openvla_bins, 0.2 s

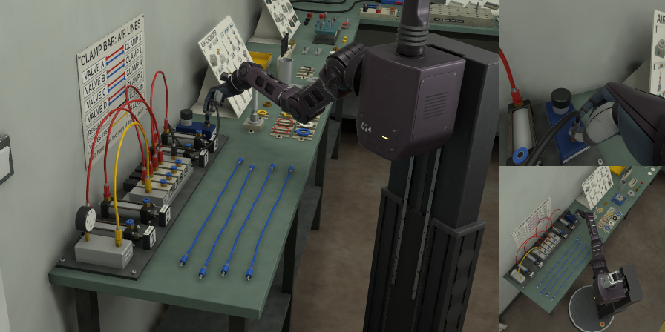R -134 -178 2177, -47 87 16, -49 -41 77, 8, tips 12 24 104, 13 53 105, 5 37 62, -8 33 55, -18 33 50. Base. Camera 924, 3 -89 -45

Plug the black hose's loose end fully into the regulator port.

129 125 126 128 128 128 21 128 128 128 128 127 128 128 128 128 128 128 128 128 128 128 128 128 128
